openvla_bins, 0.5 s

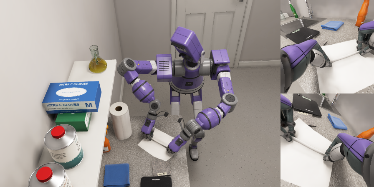R 64 282 1638, 14 76 64, -62 57 -54, 0, tips 15 38 126, 16 52 126, 6 44 64, -10 41 57. L 171 334 1571, -26 49 83, 63 -57 54, 0, tips 16 -37 126, 17 -51 125, 7 -44 65, -10 -42 58. Camera 1342, -7 -73 -68

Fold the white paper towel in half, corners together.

127 114 115 128 128 128 0 128 128 128 128 128 128 128 129 127 128 130 127 127 114 115 128 128 128 0 128 128 128 128 128 128 128 127 127 128 127 127
